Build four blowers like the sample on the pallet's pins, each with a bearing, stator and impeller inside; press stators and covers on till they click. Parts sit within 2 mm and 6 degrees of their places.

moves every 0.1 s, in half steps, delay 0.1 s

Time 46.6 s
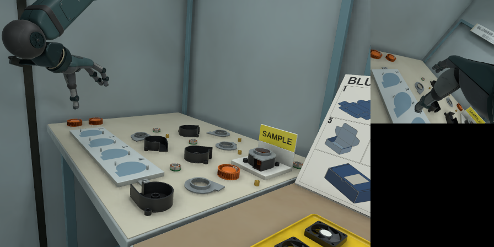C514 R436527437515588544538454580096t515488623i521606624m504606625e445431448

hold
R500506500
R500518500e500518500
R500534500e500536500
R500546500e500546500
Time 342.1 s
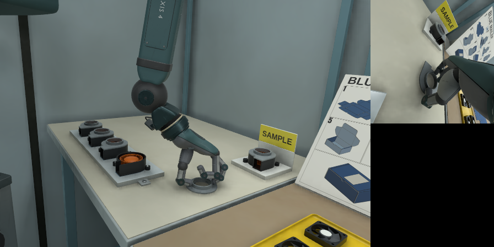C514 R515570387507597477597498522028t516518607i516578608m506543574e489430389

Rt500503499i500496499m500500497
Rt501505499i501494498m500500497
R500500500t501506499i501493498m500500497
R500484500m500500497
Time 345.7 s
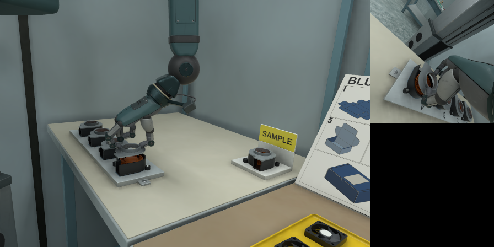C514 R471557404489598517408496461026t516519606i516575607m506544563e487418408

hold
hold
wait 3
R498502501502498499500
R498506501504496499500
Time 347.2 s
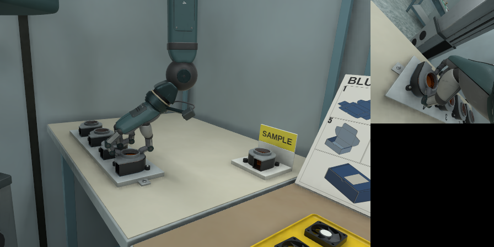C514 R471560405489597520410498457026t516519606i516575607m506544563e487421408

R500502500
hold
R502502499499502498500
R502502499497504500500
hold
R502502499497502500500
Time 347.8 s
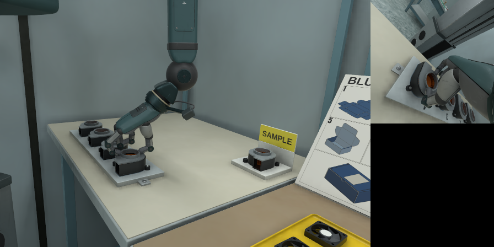C514 R471560405489598519409498458026t516519606i516575607m506544563e487421408

hold
hold
R502504499
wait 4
R502500499
R502496499
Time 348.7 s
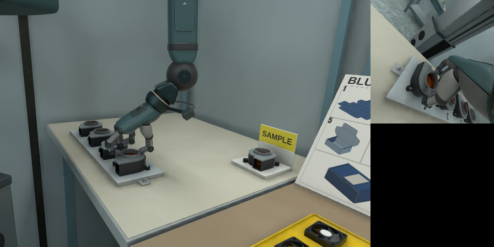C514 R471560405489598518409497459026t516519606i516575607m506544563e487422408

R502496499500500500500
hold
R500502500
R500504500
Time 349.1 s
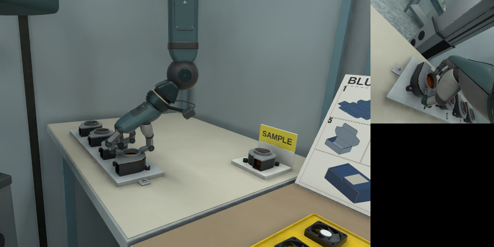C514 R471559405489598518409497459026t516519606i516575607m506544563e487421408

hold
R497504500
hold
R500504500
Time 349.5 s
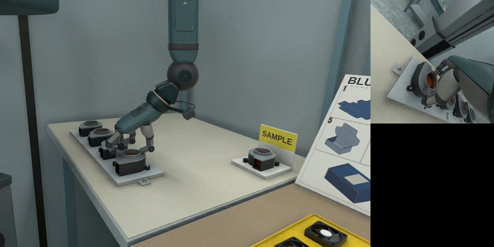C514 R471560405489598518409497459026t516519606i516575607m506544563e488421408

hold
hold
R497502500
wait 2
R497504500
R497508500
R497510500
R497512500
R497514500
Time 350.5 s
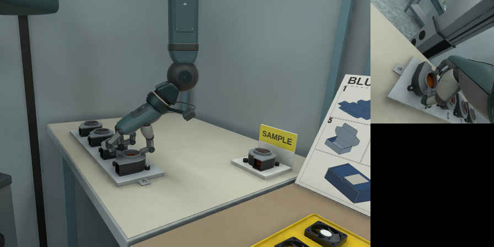C514 R471560405489598518409498459026t516519606i516575607m506544563e488422408

R497516500
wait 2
R497508500t500503500i500497500
R497500500t500499500i500499500
R497498500t499498500i500502500
Rt499496502i499504503
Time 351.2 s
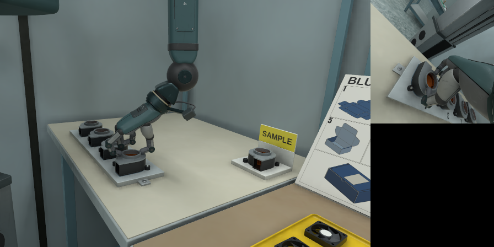C514 R471560405489598518409498459027t517518606i516576607m506544563e488422408

Rt499497502i499503503
R500498500
R500486500
R499470506500498500500
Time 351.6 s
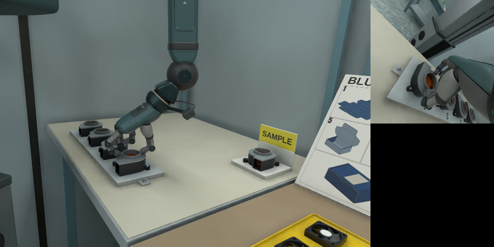C514 R471559405489598518409497459032t516515608i515579609m506544563e487421408

R495458523500490500500t500499501m500499504
R490454544500480500500m500500506
R485452568500472500500m500500506
R482454582500466500500t500499500i500501500m500500506
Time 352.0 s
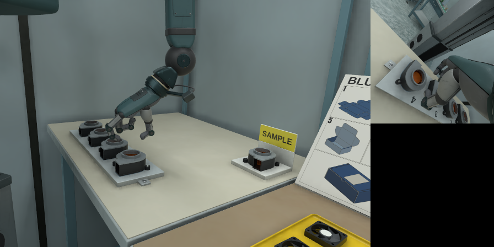C514 R469550412488598517413498450033t516514609i515579610m506544568e485413414

R481454587500464500500m500499505
R482454584501464502500
R483456579501466502500m500500502
R486462569501472502500
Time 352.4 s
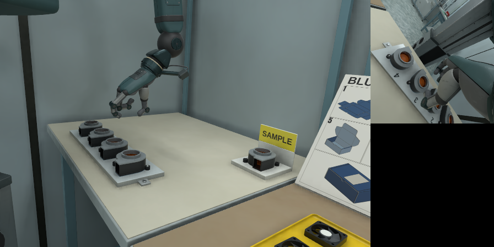C514 R465540431484598512430498428033t516514609i515580610m506543573e474404434

R491474549501480502500
R495484528501488502500
R500494510
hold
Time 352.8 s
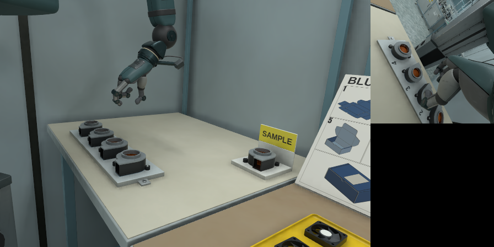C514 R462535441482598510441497420034t516514609i515580610m506543574e465399444

hold
R502500499
hold
hold
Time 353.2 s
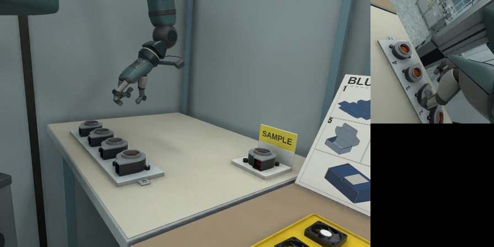C514 R463535441481598510441497420034t516514609i515580610m506543574e465399444

hold
hold
hold
hold
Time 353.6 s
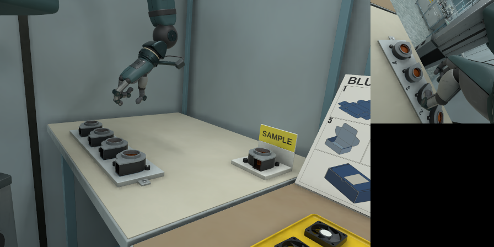C514 R463535441481598510441497420034t516514609i515580610m506543574e465399444

hold
hold
hold
hold
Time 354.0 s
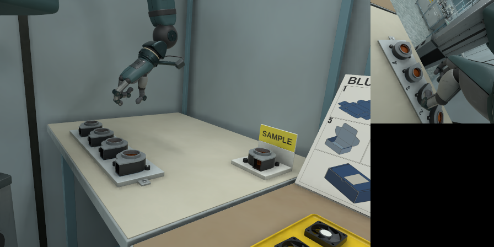C514 R463535441481598510441497420034t516514609i515580610m506543574e465399444

done
